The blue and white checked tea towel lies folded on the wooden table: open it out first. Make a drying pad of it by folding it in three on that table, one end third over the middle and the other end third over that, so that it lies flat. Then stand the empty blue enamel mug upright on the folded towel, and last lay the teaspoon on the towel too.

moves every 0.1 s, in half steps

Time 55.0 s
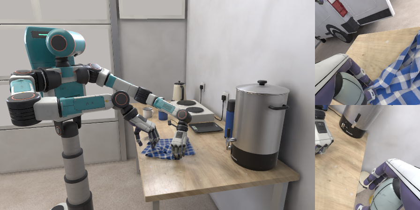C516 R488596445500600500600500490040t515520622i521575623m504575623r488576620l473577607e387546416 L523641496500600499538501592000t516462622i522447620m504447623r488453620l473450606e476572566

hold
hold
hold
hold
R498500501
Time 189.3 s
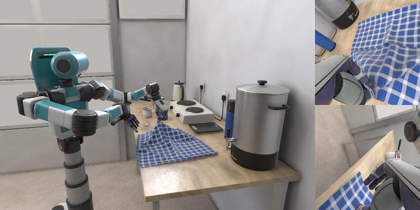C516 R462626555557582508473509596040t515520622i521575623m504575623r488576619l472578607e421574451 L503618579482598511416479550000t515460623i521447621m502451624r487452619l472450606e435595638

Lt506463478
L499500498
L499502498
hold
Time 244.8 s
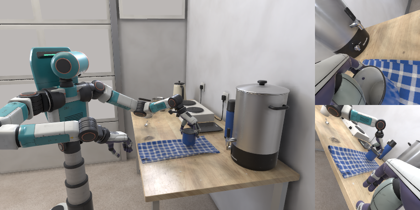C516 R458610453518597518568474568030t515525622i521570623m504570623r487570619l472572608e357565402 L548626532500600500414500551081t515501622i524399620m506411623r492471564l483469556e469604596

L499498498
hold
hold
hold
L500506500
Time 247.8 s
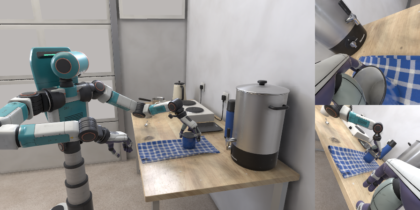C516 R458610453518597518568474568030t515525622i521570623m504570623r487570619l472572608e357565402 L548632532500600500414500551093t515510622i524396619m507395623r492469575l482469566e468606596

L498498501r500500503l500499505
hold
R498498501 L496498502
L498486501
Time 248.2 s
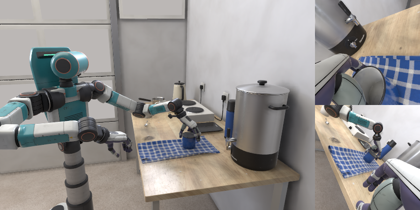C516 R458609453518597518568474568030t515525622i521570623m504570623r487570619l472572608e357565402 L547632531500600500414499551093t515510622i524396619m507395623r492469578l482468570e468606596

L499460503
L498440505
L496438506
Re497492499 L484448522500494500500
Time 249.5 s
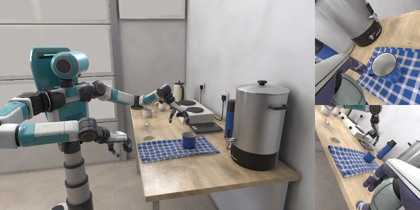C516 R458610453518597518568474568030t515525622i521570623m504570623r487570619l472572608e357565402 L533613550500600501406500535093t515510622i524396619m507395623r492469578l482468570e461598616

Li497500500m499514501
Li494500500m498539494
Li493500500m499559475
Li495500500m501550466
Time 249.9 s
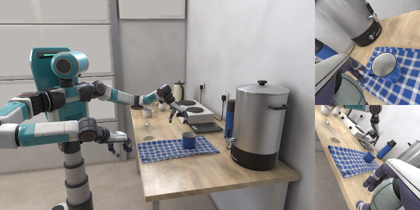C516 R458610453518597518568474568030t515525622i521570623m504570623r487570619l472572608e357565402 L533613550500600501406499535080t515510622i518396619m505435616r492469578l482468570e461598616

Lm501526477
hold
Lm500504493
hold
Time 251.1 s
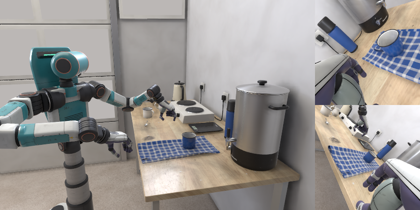C516 R458610453518597518568474568030t515525622i521570623m504570623r487570619l472572608e357564402 L516617572500600499403501525034t515489613i515416613m506464587r492469578l482468570e439606630

L450512572501490502500t501492493i502510492
L448512571503490501500t501491495i501510497
L450512570503490501500t501490497i501510499
L452512569501490502500t501490498i501505500
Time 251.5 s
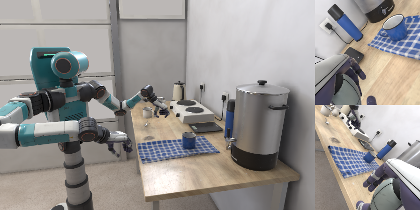C516 R458610453518597518568474568030t515525622i521570623m504570623r487570619l472572608e357564402 L506619587501600500402501518017t517478605i517429605m506464587r492469578l482468570e423614631

L452512569501492502500t501496499i501505500
L451512567501492502500
L454514564501492502500t500499500
L457518562501494502500
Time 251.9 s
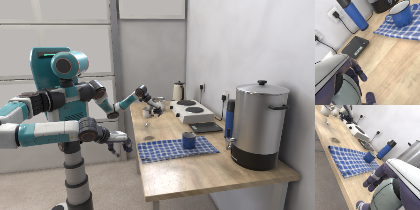C516 R458610453518597518568474568030t515525622i521570623m504570623r487570619l472572608e357564402 L495622602500600500401500511010t518473604i518433605m506464587r492469578l482468570e407619630

L462522558502496499500t499500500
L465524555t500499499i500504498m500500499r500500499
L464524553501498502500t500499500i499500500m500499500
L466526552501498502500i500499500
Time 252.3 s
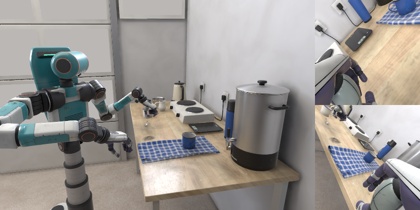C516 R458610453518597518568474568030t515525622i521570623m504570623r487570619l472572608e357564402 L486627614500600500400500509007t517472604i518435605m506464586r492469578l482468570e394621628

L467526554500498500500
L467524554500498500500
L467526549500498500500
L471528543500498500500
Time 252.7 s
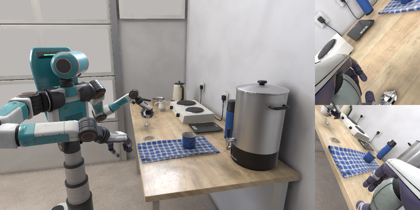C516 R458609453518597518568474568030t515525622i521570623m504570623r487570619l472572608e357564402 L479633625500600500400500508008t517471604i518433605m506463587r492469578l482468570e383622625

L478528534
L485530522501498502500
L492530512
R498498501 L495532504
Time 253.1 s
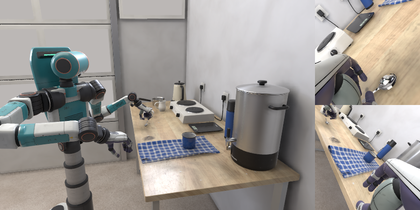C516 R458610453518597518569474568030t515525622i521570623m504570623r487570619l472572608e357564402 L476640631499600500400499507008t517471604i518433605m506463587r492469578l482468570e378623623

L500526500
L500512500
hold
hold
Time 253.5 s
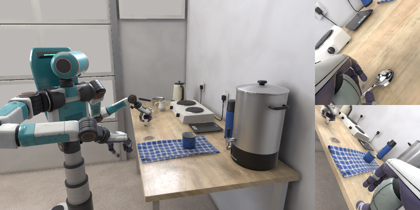C516 R458609453518597518568474568030t515525622i521570623m504570623r487570619l472572608e357564402 L476643631499600500400499507008t517471604i518433605m506463587r492469578l482468570e377624621

hold
R500500500 L502508499
R498500501 L502516499
L500518500
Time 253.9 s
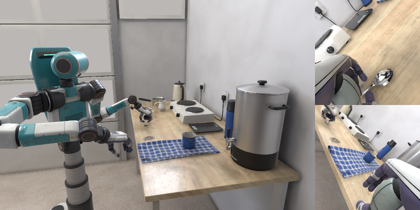C516 R458610453518597518568474568030t515525622i521570623m504570623r487570619l472572608e358565402 L476645631499600500400499507008t517471604i518433605m506463587r492469578l482468570e377624621

L500518500
L500518500
L500518500
hold
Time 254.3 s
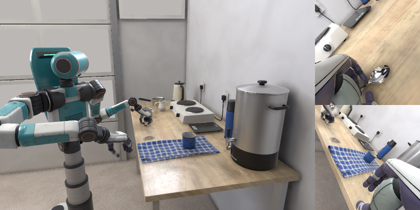C516 R458610453518597518568474568030t515525622i521570623m504570623r487570619l472572608e357564402 L476649631500600500400500507008t517471604i518434605m506463587r492469578l482468570e376625619

hold
Li499500501
hold
Lt500498500i499501501
L498504501t500495500i500504500
hold
Li500504500
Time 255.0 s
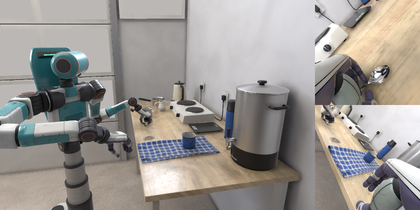C516 R458610453518597518568474568030t515525622i521570623m504570623r487570619l472572608e357565402 L476649631500600500400500507003t517468604i518436604m506463587r492469578l482468570e376625619

Lt500498500i500504500
Li500504500
Lt500498500i500504500
R498498501 L498504501t500497500i500504500
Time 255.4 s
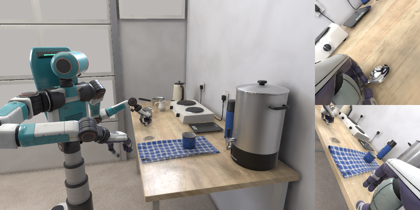C516 R458610453518597518568474568030t515525622i521570623m504570623r487570619l472572608e357565402 L476649631500600500400500507000t517465604i519441604m506463587r492469578l482468570e376625619

Lt500497500i500504499
Lt501497500i501504499
Lt501497500i501504499
Lt500497500
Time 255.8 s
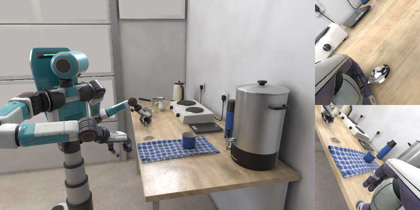C516 R458610453518597518568474568030t515525622i521570623m504570623r487570619l472572608e357565402 L476649631500600500400499507000t517461603i520445603m506463587r492469578l482468570e376625619

Lt500500499i500501499m500501499
Lt500497499i500503498m501502496r500501496l501500497
L498500501t501497499l501501496
Lm500502496r500501496
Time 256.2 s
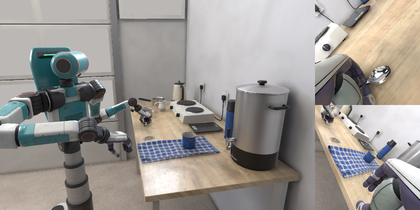C516 R458610453518597518568474568030t515525622i521570623m504570623r487570619l472572608e357565402 L476649631499600500400499507000t517459603i520448602m507465584r492469575l483468567e376625619

L500500500i501503499m500502496r500501496l501501496
Lm500502496r500501496l501500496
Lt501497499m500501496r500501496l501500496
Li500503498m500501496r500501496l501500497
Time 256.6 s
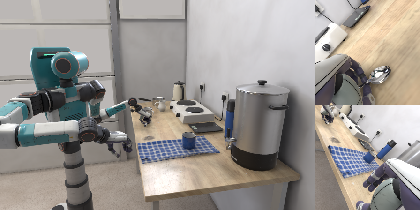C516 R458610453518597518568474568030t515525622i521570623m504570623r487570619l472572608e357565402 L476649631499600500400499507000t517459603i521448602m507467579r492471571l483469562e376625619

Lm500501496r500501496l501500497
Lm500501496r500500496
Lm500500497
Lr500500497
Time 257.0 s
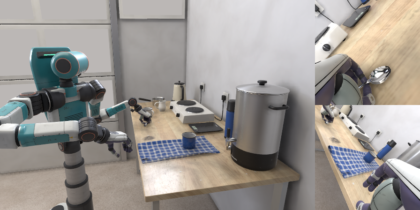C516 R458610453518597518568474568030t515525622i521570623m504570623r487570619l472572608e357565402 L476649631499600500400499507000t518459603i520448602m507468574r492471567l484469559e376625619

L500496500m500499498
L500490500
L500486500r499499498
L498484501
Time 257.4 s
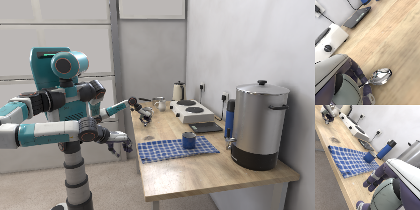C516 R458610453518597518568474568030t515525622i521570623m504570623r487570619l472572608e357565402 L476647631499600500400499507000t518459603i520448602m507467572r492471566l483469558e377625620

L498482501
L500480500l500500501
L500480500r500500498
L500482500
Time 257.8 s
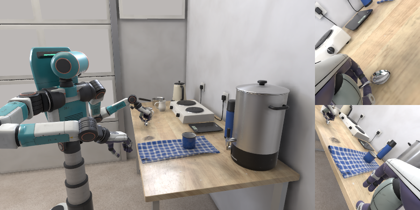C516 R458610453518597518568474568030t515525622i521570623m504570623r487570619l472572608e357565402 L476643631499600500400499507000t518459603i520448602m507467572r492471566l483469559e377624621

hold
hold
hold
hold
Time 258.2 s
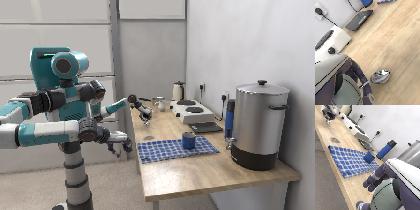C516 R458610453518597518568474568030t515525622i521570623m504570623r487570619l472572608e357565402 L476642631499600500400499507000t518459603i520448602m507467572r492471566l483469559e377624622

L502484490491500500500
L505470481485502500500
L505468472483502501500
L507472462481504502500
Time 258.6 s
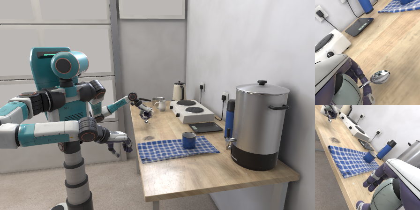C516 R458610453518597518568474568030t515525622i521570623m504570623r487570619l472572608e357565402 L477637625499599489400500508000t518459603i520448602m507467572r492471566l483469559e380623623

L510476452484508503500
L512480442488512503500
L513486433490514502500
L515488428489514500500
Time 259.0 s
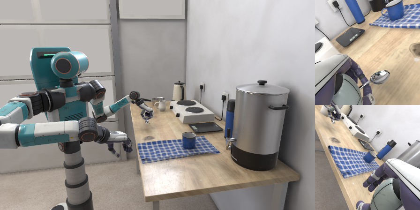C516 R458610453518597518568474568030t515525622i521570623m504570623r487570619l472572608e357565402 L480633611496598480401499517000t518459603i520448602m507467572r492471566l483469559e385624624

L515490424490514502500
L516494421494514501500
L518496416497514499500
L517498414498512501500
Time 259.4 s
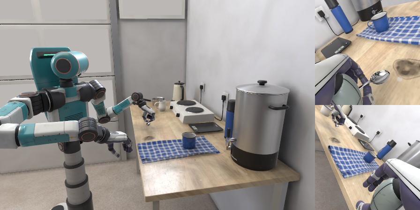C516 R458610453518597518568474568030t515525622i521570623m504570623r487570619l472572608e357565402 L484632593493597477404500527000t518459603i520448602m507467572r492471566l483469559e393625624

L519498413498512501500
L519500413500514500500e550512489
L519500413499514498500
L518500411497512499500
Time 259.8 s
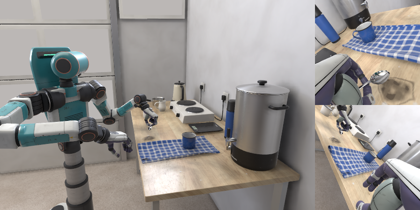C516 R458610453518597518568474568030t515525622i521570623m504570623r487570619l472572608e357564402 L488632574491597478407500537000t518459603i520448602m507467572r492471566l483469559e404627622

L518500411498512501500
L519498413500514500500
L519498413499514498500
L519500413499514498500
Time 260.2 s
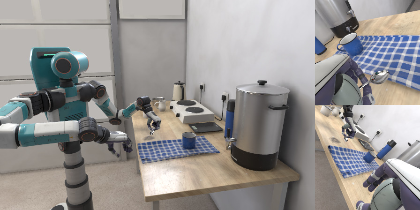C516 R458610453518597518568474568030t515525622i521570623m504570623r487570619l472572608e357564402 L492632555488597479411499546000t518459603i520448602m507467572r492471566l483469559e418627619

L518502416500512500500
L516504421498512501500
L514506426497508499500
L514508431
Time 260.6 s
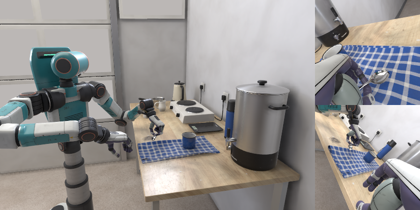C516 R458610453518597518568474568030t515525622i521570623m504570623r487570619l472572608e357564402 L496634538487597480415499553000t518459603i520448602m507467572r492471566l483469559e431627613

L512510438
L510510443e525514457
L511514450m500500501e518514457
L509516455501502497500t500498499i500502499m500500502r499500500l501500502
